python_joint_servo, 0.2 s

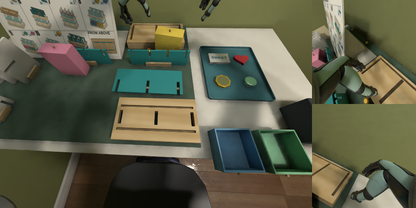R joints 111 66 -68 87 99 -67 81, 721 -145 930, 8 43 -90, 100 -7 5, 54, tips 13 6 105, 17 73 106, 4 73 105. L joints 133 39 -93 65 -128 113 -73, 710 80 919, 31 -32 -89, -11 -95 31, 60, tips 13 -6 106, 17 -77 106, 4 -79 105. Torso joints 70. Base. Camera 273 2 1127, 41 3 -91, 3 -100 -2
right.servo_j([1.935, 1.159, -1.179, 1.512, 1.720, -1.178, 1.422])
right.gripper.move(0.054)
right.move_thumb(0.013, 0.006, 0.105)
right.move_index(0.017, 0.073, 0.106)
right.move_middle(0.004, 0.073, 0.105)
left.servo_j([2.324, 0.685, -1.627, 1.133, -2.227, 1.977, -1.276])
left.gripper.move(0.060)
left.move_thumb(0.013, -0.006, 0.106)
left.move_index(0.017, -0.077, 0.106)
left.move_middle(0.004, -0.079, 0.105)
torso.move(0.070)
base.move(0.000, 0.000, 0.000)

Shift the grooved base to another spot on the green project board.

right.servo_j([1.908, 1.118, -1.185, 1.471, 1.672, -1.138, 1.409])
right.move_thumb(0.012, 0.005, 0.104)
left.servo_j([2.288, 0.669, -1.629, 1.088, -2.235, 1.935, -1.278])
left.gripper.move(0.065)
left.move_thumb(0.013, 0.000, 0.105)
left.move_index(0.018, -0.079, 0.106)
